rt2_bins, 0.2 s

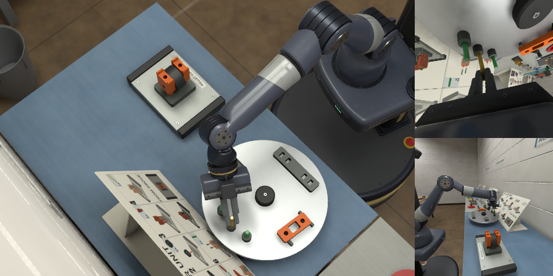R 648 307 74, 18 69 -70, -97 25 0, 9. Base. Camera 842 655 1482, -15 -37 -92, -90 44 -2

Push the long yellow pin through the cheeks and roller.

0 128 128 136 128 128 128 255 128 128 128
